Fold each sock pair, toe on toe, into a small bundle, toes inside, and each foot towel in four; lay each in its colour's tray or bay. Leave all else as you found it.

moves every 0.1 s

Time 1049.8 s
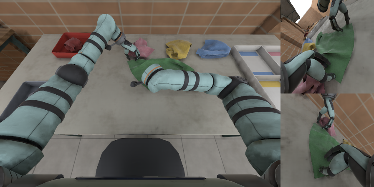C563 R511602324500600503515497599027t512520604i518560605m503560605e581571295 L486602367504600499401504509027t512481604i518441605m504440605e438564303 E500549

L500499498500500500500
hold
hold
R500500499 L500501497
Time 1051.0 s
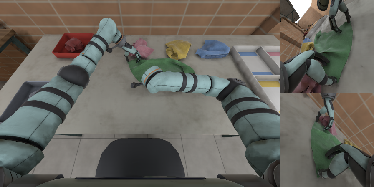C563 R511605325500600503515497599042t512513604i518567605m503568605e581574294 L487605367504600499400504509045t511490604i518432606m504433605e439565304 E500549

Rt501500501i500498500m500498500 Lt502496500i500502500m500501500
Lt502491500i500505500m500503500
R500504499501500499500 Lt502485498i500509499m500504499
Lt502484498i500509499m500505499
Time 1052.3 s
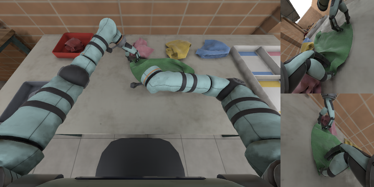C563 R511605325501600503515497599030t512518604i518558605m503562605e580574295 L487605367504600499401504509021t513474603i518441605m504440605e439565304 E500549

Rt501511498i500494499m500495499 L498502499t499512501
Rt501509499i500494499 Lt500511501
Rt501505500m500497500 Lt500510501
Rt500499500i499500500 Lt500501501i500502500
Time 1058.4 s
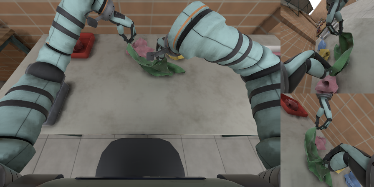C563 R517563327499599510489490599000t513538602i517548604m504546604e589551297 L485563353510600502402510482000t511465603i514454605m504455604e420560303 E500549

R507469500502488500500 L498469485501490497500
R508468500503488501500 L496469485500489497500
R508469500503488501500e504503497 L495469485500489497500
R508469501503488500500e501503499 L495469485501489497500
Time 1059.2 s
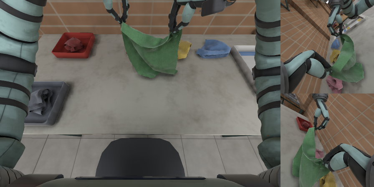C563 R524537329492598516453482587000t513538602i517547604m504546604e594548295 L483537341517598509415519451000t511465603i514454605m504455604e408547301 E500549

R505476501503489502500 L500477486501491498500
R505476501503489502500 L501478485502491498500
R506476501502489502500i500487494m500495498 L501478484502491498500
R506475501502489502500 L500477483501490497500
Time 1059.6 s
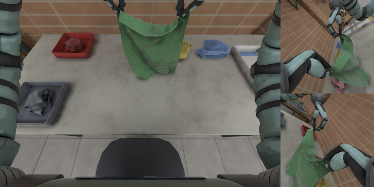C563 R527527330485597518440477576000t513538602i517547604m504545604e592547296 L483527335518597514424523440000t511465603i514454605m504455604e405540300 E500549

R505475502503489501500e491497505 L500477483501490497500
R504477502503490501500 L500477485502491498500
R502485501502494501500 L500484490501495499500t504480491
R501494500
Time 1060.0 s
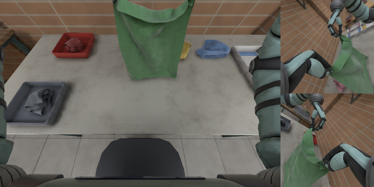C563 R528520331482597519431474568000t513538602i517546604m504545604e590545298 L483520330519597518431526432000t511465603i514454605m504455604e403531299 E500549

hold
R499499499500500500500
Li502515493
R500498498 Lm500507497
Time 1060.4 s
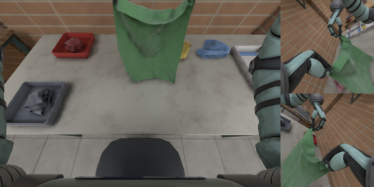C563 R528520331482597518431474568000t513538602i517546604m504545604e590545298 L483520330519597518431526432000t511465603i514454605m504455604e403531298 E500549

hold
hold
hold
Li503516493
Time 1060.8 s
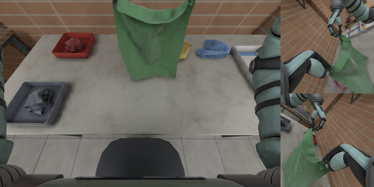C563 R528519331482597519431474568000t513538602i517546604m504545604e590545298 L483520330519597518431526432000t511465603i514454605m503455604e403531298 E500549

hold
R500498498
hold
hold
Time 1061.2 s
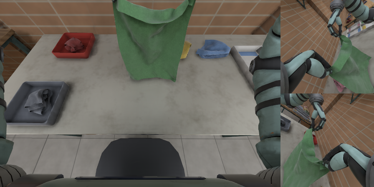C563 R528519331482597519431474568000t513538602i517546604m504545604e590544298 L483520330519597518431526432000t511465603i514454605m503456604e403531298 E500549

hold
hold
hold
hold
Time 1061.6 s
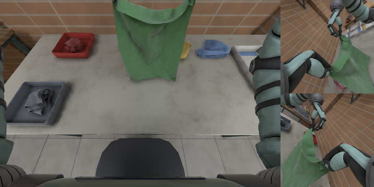C563 R528519331482597519431474568000t513538602i517546604m504545604e590544298 L483520330519597518431526432000t511465603i514454605m503456604e403531298 E500549

hold
hold
hold
hold
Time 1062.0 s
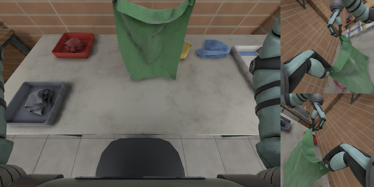C563 R528519331482597519431474568000t513538602i517546604m504545604e590544298 L483520330519597518431526432000t511465603i514454605m503456604e403531298 E500549

hold
hold
hold
hold
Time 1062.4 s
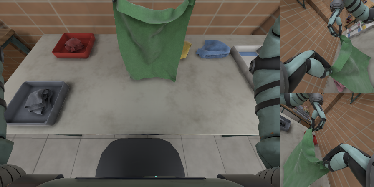C563 R528519331482597519431474568000t513538602i517546604m504545604e590544298 L483520330519597518431526432000t511465603i514454605m503456604e403531298 E500549

hold
hold
hold
hold
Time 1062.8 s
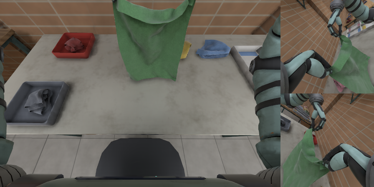C563 R528519331482597519431474568000t513538602i517546604m504545604e590544298 L483520330519597518431526432000t511465603i514454605m503456604e403531298 E500549

hold
hold
hold
hold
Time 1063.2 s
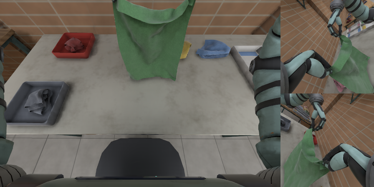C563 R528519331482597519431474568000t513538602i517546604m504545604e590544298 L483520330519597518431526432000t511465603i514454605m503456604e403531298 E500549

hold
hold
hold
R499495487501500501500 L498494488501499499500
R499491476502500502500 L496490477502499498500
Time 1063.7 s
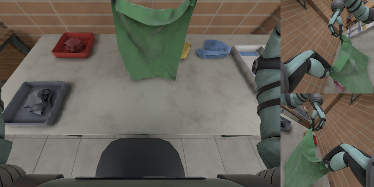C563 R528519329481596519432473568000t513538602i517546604m504545604e591544297 L483519328519596518432527432000t511465603i514454605m503456604e402530297 E500549

R499489472502499502500e508494496 L496488473502500498500e492496495
R500489473502499502500e507493496 L496488474502501498500
R500490474501500502500e507492496 L496490475502501498500
R500489474501500502500 L495489475502500498500
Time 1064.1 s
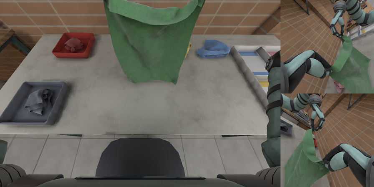C563 R527515318478595522432469567000t513538602i517546604m504545604e595540295 L481515318523595522432532433000t511465603i514454605m503456604e398527295 E500549

R500488474502500502500 L495489475
R499488475502500502500 L495489476501500499500
R499492484 L497493484501500499500
R500497494
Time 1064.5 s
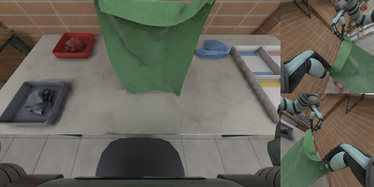C563 R527511309476594525433465566000t513538602i517546604m504545604e599534293 L479511309525594524433534434000t511465603i514454605m503456604e394522291 E500549

L500499500
hold
hold
hold
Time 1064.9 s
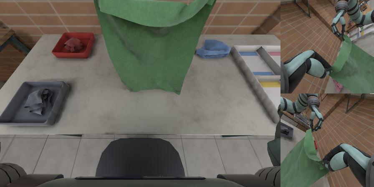C563 R527511308476594524433466566000t513538602i517546604m504545604e599534292 L479512309524594524433534434000t511465603i514454605m503456604e394522291 E500549

L500498497
L500498498
hold
hold
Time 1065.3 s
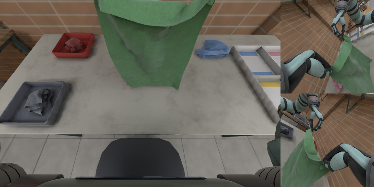C563 R527511308476594525433466566000t513538602i517546604m504545604e599534292 L479511309524594524433534434000t511465603i514454605m503456604e394522291 E500549

hold
hold
B500497500
B498489500
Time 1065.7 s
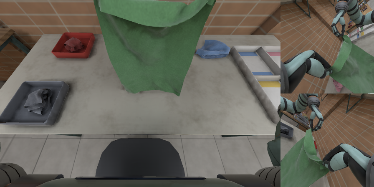C563 R527511308476594524433466566000t513538602i517546604m504545604e600534292 L479511309525594524433534434000t511465603i514454605m503456604e395522291 E500549

B497478500
B495468500
B493458500
B492449500
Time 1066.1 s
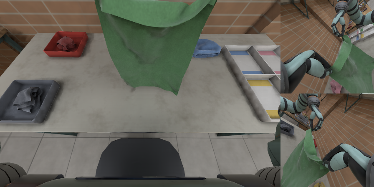C563 R528511308476594524433466566000t513538602i517546604m504545604e601534291 L480511308525594524433534434000t511465603i514454605m503456604e396522291 E500549

B492443500
B491439500
B491437500
B491437499
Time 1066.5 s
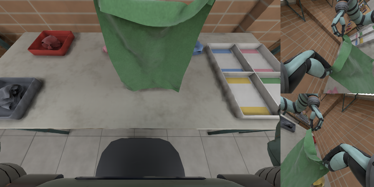C563 R527511308476594524433466566000t513538602i517546604m504545604e596534293 L479511309525594524433534434000t511465603i514454605m503456604e391522291 E500549

B491439499
B491443500
B492450500
B494458500
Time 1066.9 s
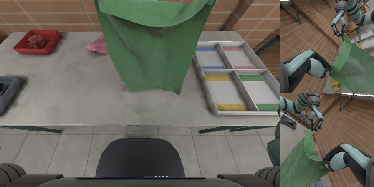C563 R527511309475594525433465566000t513538602i517546604m504545604e595534293 L479511309524594524433534434000t511465603i514454605m503456604e390522292 E500549

B495467500
R495498500 B496478500
B498490500
hold
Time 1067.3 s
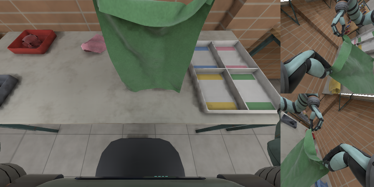C563 R526511309476594525433465566000t513538602i517546604m504545604e597534293 L478511309524594524433534434000t511465603i514454605m503456604e392522291 E500549

hold
hold
hold
hold
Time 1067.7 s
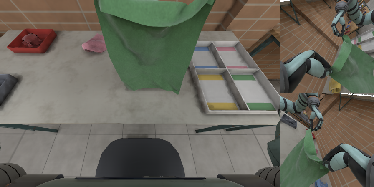C563 R527511308476594524433466566000t513538602i517546604m504545604e599534292 L479511309524594524433534434000t511465603i514454605m503456604e394522291 E500549

hold
hold
hold
hold
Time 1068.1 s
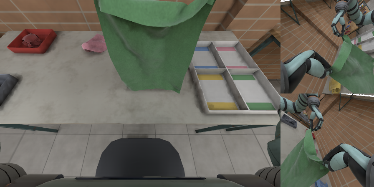C563 R527511308476594525433466566000t513538602i517546604m504545604e599534292 L479511309524594524433534434000t511465603i514454605m503456604e394522291 E500549

hold
hold
hold
hold
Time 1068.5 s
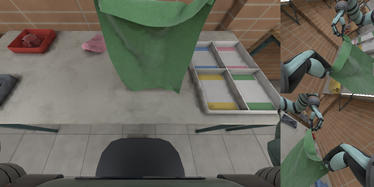C563 R527511308476594524433466566000t513538602i517546604m504545604e599534292 L479511309524594524433534434000t511465603i514454605m503456604e394522291 E500549

hold
hold
hold
hold
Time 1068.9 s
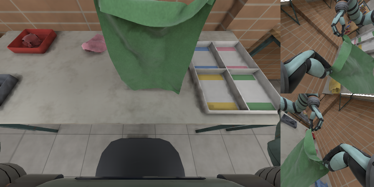C563 R527511308476594524433466566000t513538602i517546604m504545604e599534292 L479511309524594524433534434000t511465603i514454605m503456604e394522291 E500549

hold
hold
hold
hold
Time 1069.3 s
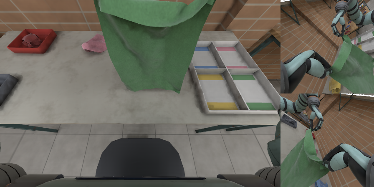C563 R527511308476594524433466566000t513538602i517546604m504545604e599534292 L479511309524594524433534434000t511465603i514454605m503456604e394522291 E500549

hold
hold
hold
hold
hold
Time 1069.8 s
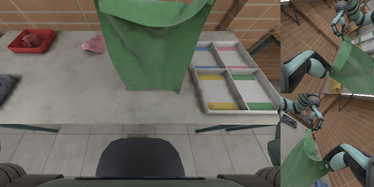C563 R527511308476594524433466566000t513538602i517546604m504545604e599534292 L479511309524594524433534434000t511465603i514454605m503456604e394522291 E500549

hold
R500500497 L500500497
R501505492 L499505491
R503511486 L497511485
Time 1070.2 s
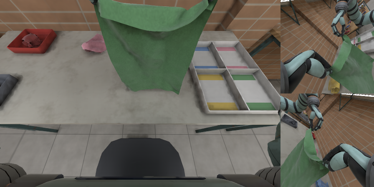C563 R527513306476594525433465566000t513538602i517546604m504545604e600535291 L479514306525594524433534434000t511465603i514454605m503456604e393522290 E500549

R503514483 L497512483
R501514485 L498511485
R501512497 L498510497
R500511510499499499500e494519505 L498510510499500501500
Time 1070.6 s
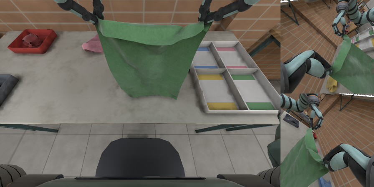C563 R528519304476594525433465566000t513538602i517546604m504545604e604539289 L478519304524594524433534434000t511465603i514454605m503456604e390525289 E500549

R500511517498499499500e490521507 L499511516498500501500
R500511518498500499500 L500512517499500501500
R500510516 L500511515499500501500
R500509515500500498500 L500510514499500501500e504517506
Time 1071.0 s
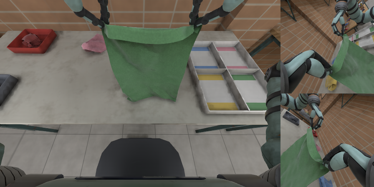C563 R528525311477595522432468566000t513538602i517546604m504545604e600547291 L478525311523595521433531433000t511465603i514454605m503456604e391531290 E500549

R500512516499500498500 L499513516499500502500e506520507
R499516520498501498500 L499516520499500502500
R499518521 L499517523499500502500
R500519520499500498500e487525503 L499518523498500502500
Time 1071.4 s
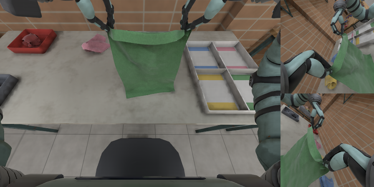C563 R528531320479596520432471567000t513538602i517546604m504545604e597555292 L477531319521596519432528433000t511465603i514454605m503456604e393539292 E500549

R500518520499500498500e485523503 L500517522498500502500
R499516521499500498500e486520502 L501516521499499502500
R499516520499500498500e486518502 L501516520499499502500
R499518520499500498500e486519501 L500517520499500502500
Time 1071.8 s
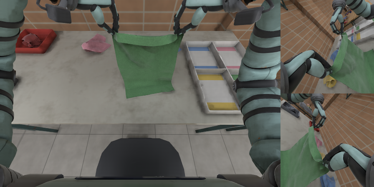C563 R528541330482597517431476568000t513538602i517546604m504545604e591563293 L478541330517597516431523431000t511465603i514454605m503456604e396546294 E500549

R499518521498500498500e485517501 L500518521499500502500
R499516521498500497500e484515501 L500517521499500502500
R500515521 L500517522499500502500
R500515522499501498500 L501516523499500502500
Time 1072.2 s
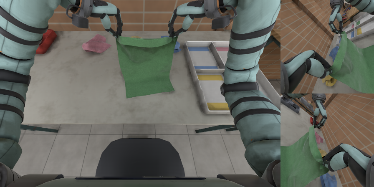C563 R528548339485598514430480568000t513538602i517546604m504545604e585570294 L478548340514598514430520431000t511465603i514454605m503456604e399552296 E500549

R500516523499501498500 L501517523498499502500
R500516524499500498500 L500517523
R501517523499500498500e482510502 L499517523499500501500
R502517522499500498500e483509502 L499518523499500502500
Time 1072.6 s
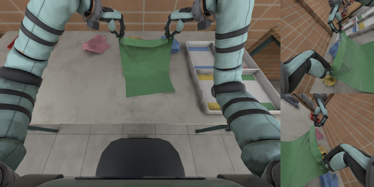C563 R529558351488599511429484569000t513538602i517546604m504545604e579574294 L478558352512599510430515430000t511465603i514454605m503456604e404557297 E500549

R501516522499500498500e485506502 L500518523499500502500
R500516523499501498500e485504503 L501518523499500502500
R500517523499501498500e485502503 L502517522499500502500
R499517523499500498500 L501517522499499502500
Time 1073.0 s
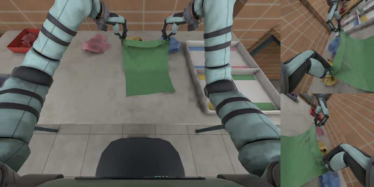C563 R529566362491599507429489569000t513539602i517547604m504545604e573575295 L478567362509599507429511430000t511465603i514454605m503456604e410560299 E500549

R500516523500500498500 L500517522499499502500
R501515521500501498500 L500516520499500502500
R500508512 L500508512
R500500503 L500500503
